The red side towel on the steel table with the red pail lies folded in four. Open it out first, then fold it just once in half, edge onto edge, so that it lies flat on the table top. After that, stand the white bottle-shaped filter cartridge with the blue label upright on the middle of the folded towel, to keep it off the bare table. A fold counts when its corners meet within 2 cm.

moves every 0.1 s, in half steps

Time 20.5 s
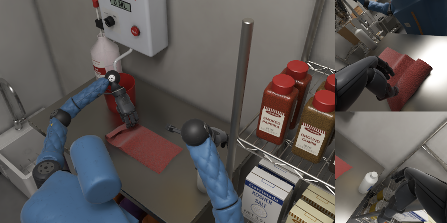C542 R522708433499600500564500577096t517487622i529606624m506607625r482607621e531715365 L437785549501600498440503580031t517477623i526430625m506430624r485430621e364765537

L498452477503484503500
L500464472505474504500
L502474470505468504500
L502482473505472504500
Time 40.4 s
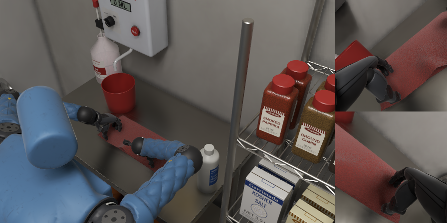C542 R475795500501600501563499577060t517508624i527585625m506585624r484585621e505710428 L419795542501600501436502423060t517492624i527415625m506415625r484415621e330718516

Rt500502500i500497500m500497500r500497500 L498506496t500498500i500502500m500503500r500503500
Rt500504500i500495500m500495500r500495500 Lt500496500i500504500m500505500r500505500
R500504497t500504500 Li500505500
Rt500505500i500495500m500495500r500495500 L497504497i500505500m500505500r500505500
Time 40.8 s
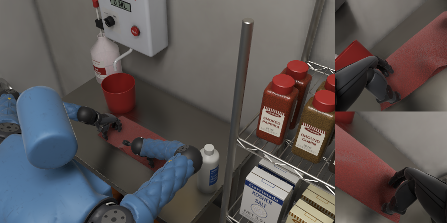C542 R475795500501600501563499577055t516509624i527580625m506581625r484581621e505710428 L419795542501600501436502423055t516491624i527419625m506419625r484419621e330718516

Ri500495500m500495500r500495500 Lt501495500i500505500m500505500r500505500
Ri500495500m500495500r500495500 Li500505500m500505500r500505500
Rt501505500i500495500m500495500r500495500 Li500505500m500505500r500505500
Rt501505500i500495500m500495500r500495500 L498506496t500495500i499506500m500505500r500505500
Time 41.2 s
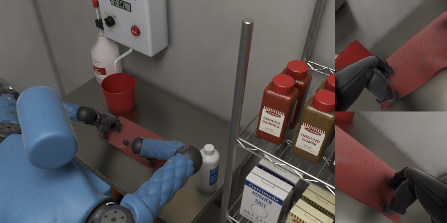C542 R475795500501600501563499577047t516511624i526574625m506576625r485575621e505710428 L419795542501600501436502423048t516489624i526425625m506424625r485425621e330718516

Rt501505500i500495500m500495500r500495500 Lt500495500i499506500m500505500r500505500
Rt501505500i500495500m500495500r500495500 Lt501494500i499506500m500505500r500505500
Rt500506500i500495500m500495500r500495500 Lt501494500i499506500m500505500r500505500
Ri500495500m500495500r500495500 Li499507500m500505500r500505500
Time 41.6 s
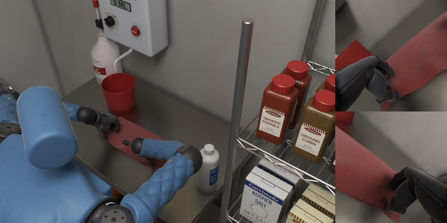C542 R475795500501600501563499577039t516514624i525568625m506572625r485569621e505710428 L419795542501600501436502423043t516489624i526430625m506429625r485431621e330718516

Rt500506500i500495500m500495500r500494500 Lt501498500i499507499m500505500r500505500
Rt501506500i500495500m500494500r500495500 Li499508499m500505500r500505500
R501502496t501507500i500495500m500494500r500494500 Li500503499m500505500r500505500
Rt501507500i499495500m500494500r500494500 Lm500506500r500505500
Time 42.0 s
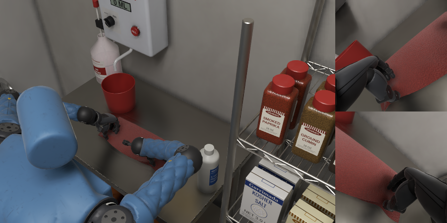C542 R475795500501600501563499578030t516518624i525563625m506566625r486562621e505710428 L420795542501600502436502423038t516489623i525436625m506433625r486437621e330718516

R501504496t501507500i499495500m500494500r501494500 Lm500506500r500505500
Rt500508500i499494500m500494500r501494500 Lt501491500i500503500m500502499
Rt500508500i499494500m500494500r501494500 Lt502478497i499511497m500505497
Rt501504499i499494499m500493499r501494500 Lt503466493i499517494m500508496r500501500
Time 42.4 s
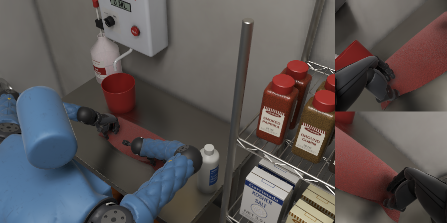C542 R475795500501600501563499578022t516521624i524557625m506560625r487555621e505710428 L419795542501600501436502423024t516480623i525442623m506437623r486441621e330718516

Ri499493499m500493499r501494500 Lt503465491i499517494m500510497r500502500
R503504497i499492499m500493499r501494499 Li499515495m500508498r500504500
Ri499494500 Lt502484495i499512497m500507499r500505500
Ri500499499m500494500 L498502496t503483494i499513496m500506499r501506500
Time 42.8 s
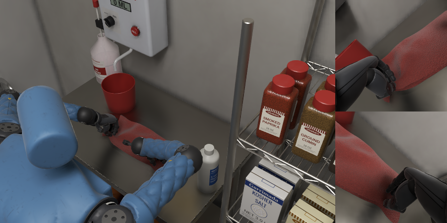C542 R475795500501600501563498577017t517520624i524552625m506554625r487548621e505710428 L419796542501600502436502423001t516465621i524449622m506446622r487445621e330719516

Ri500501499m500494500r500499500 L498504496500500500500t503481493i499514495m500507499r501506500
Ri500502499m500494499 Lt503479492i499515494m500508498r501506500
Rt500512499i500494498m500497498 Lt504478491i499516494m500508497
Rt501524496i499487495m500495497 L497506495t504477491i499517494m500509497
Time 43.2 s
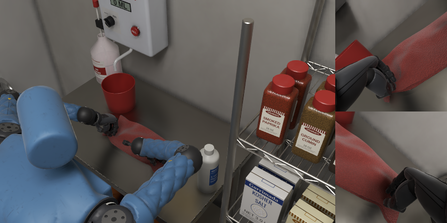C542 R475795500501600501563498578009t517524623i524549624m506550624r487548621e505710428 L420795542502600502437503423000t516466621i524451623m506449623r487452621e330719516

R501504496t503533490i498481492m500493495 Lt504476490
Rt503530489i499484492m500492496 Lt504474490i499517493m500509497
R501502496t504524490m500493497 Lt504472489i499517492m500509497
R500498497 L500498497500500500500
